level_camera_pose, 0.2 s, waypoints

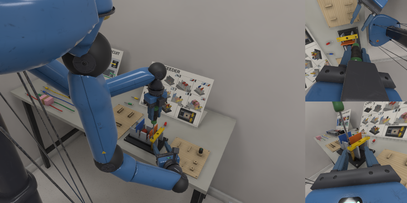R 79 767 733, -30 8 95, 95 0 30, 50. L 41 615 778, 0 100 0, -79 0 -62, 30. Base. Camera 855, 3 57 82, 100 -5 0
R520692433470508595595500530050 L510654444500600500421500438030 B500500500

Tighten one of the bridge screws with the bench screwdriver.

L510654445500600500403500475000
